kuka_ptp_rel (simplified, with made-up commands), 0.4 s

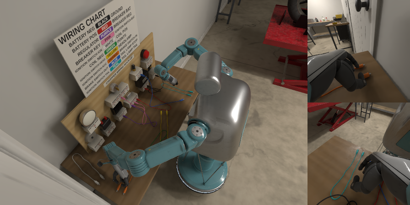R joints 115 30 -111 103 -74 102 78, 447 -231 922, 36 -43 -83, -93 -9 -35, 12, tips 18 28 106, 18 66 108, 7 44 74. L joints 108 59 -133 78 -92 102 33, 383 575 830, -4 57 -82, 100 7 0, 9, tips 18 -29 107, 18 -65 108, 7 -43 74. Torso joints 234. Base. Camera 15 678 1927, 35 -52 -78, -87 -49 -6

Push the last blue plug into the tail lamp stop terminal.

R: PTP_REL {A1 -3.82, A2 -2.52, A3 -1.42, A4 -7.37, A5 6.48, A6 1.93, A7 7.28}
R: GRIP(11.9)
L: PTP_REL {A1 0.10, A2 0.12, A3 -0.01, A4 0.17, A5 -0.05, A6 0.03, A7 0.06}
L: GRIP(9.7)
